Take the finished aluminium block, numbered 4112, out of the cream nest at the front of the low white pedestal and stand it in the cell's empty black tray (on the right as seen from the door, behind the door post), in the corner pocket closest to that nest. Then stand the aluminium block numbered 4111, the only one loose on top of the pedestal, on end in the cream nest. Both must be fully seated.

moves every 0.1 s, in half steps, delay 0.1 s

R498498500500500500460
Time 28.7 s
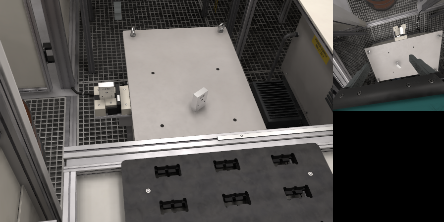C550 R470682513500600500486500599110

R498502502500500500460
R495512505500500500460
R492526511500500500476
R489542516
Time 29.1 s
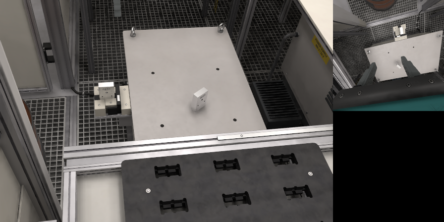C550 R469683514500600500486500599063

R487562522
R484580527
R482594531
R479604535
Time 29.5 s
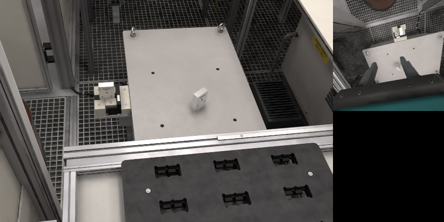C550 R468694517500600500486500599064

R478608537
R478612538
R478612537
R478612537
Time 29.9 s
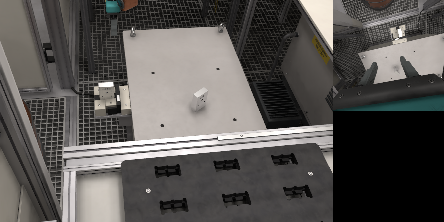C550 R465713523500600500486500599064

R478610537
R479610535
R479612535
R479612535
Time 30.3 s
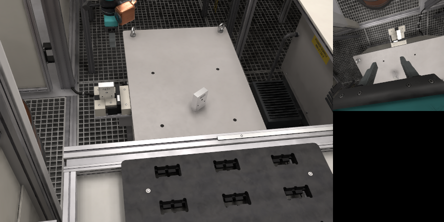C550 R461731529500600500486500599064

R479612535
R477612536
R477612536
R477612536
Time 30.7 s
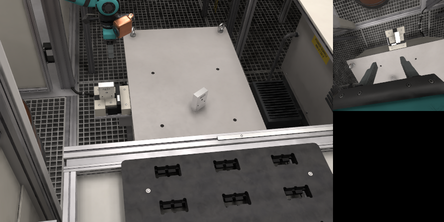C550 R458751535500600500486500599064

R478610537
R478608537
R478608537
R477610536
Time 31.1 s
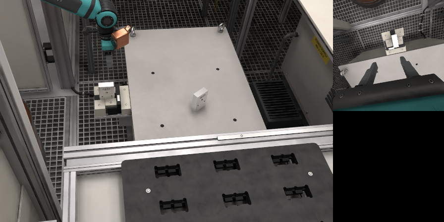C550 R455769542500600499486500599064

R477608536
R479604535
R482592531
R485578526
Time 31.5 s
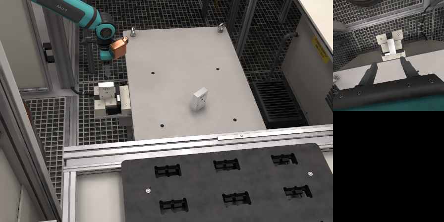C550 R452787548500600500486500599064

R488558518
R489540512
R493522507
hold
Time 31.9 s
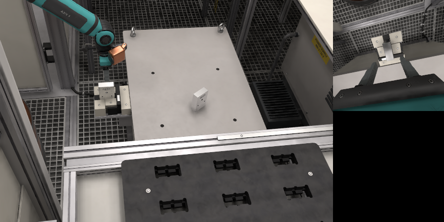C550 R450798551500600500486500599064

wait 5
R498496498
hold
hold
hold
R498506500
R498516500
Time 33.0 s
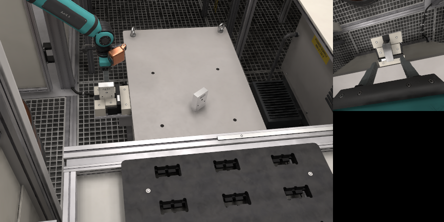C550 R449798551500600500486500599064

R498534500
R498548500
R496562499
R496570497
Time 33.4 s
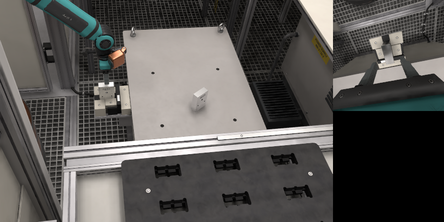C550 R449804551500600500486500599064

R495572497
R495572497
R496568499
R494562499
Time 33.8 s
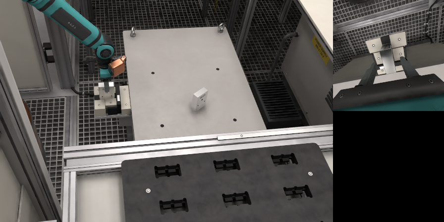C550 R449816551500600500486500599064

R496548497
R496534497
hold
R498506500
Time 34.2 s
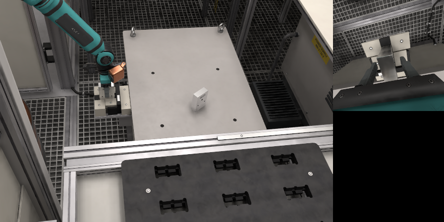C550 R448825551500600500486500599064

hold
hold
R500498498500500500460
R500498498500500500460
R500498498500500500460
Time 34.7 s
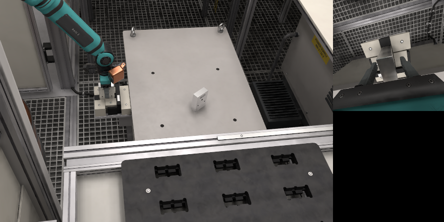C550 R448825551500600500486500599061

R498498500500500498461
hold
hold
hold
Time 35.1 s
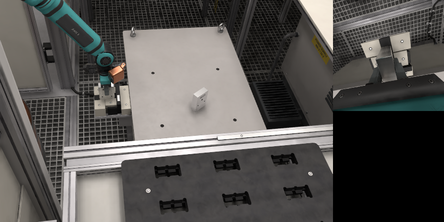C550 R448825550500600500486500599030

R500498500500500500500
hold
hold
hold
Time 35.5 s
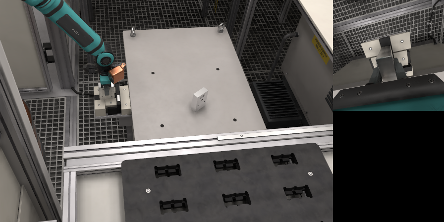C550 R448825551500600500486500599030

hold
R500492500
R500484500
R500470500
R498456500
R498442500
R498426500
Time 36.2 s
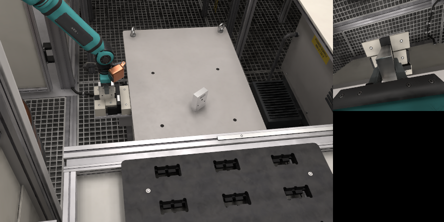C550 R448822551500600500486500599030

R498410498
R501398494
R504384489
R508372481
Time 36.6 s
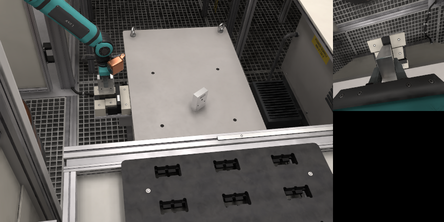C550 R448810550500600500486500599030

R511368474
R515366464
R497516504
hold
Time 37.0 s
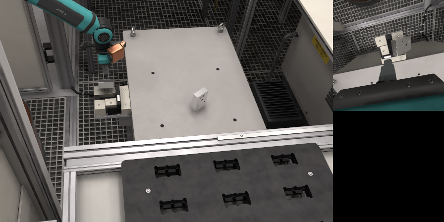C550 R450789547501600500486500599000

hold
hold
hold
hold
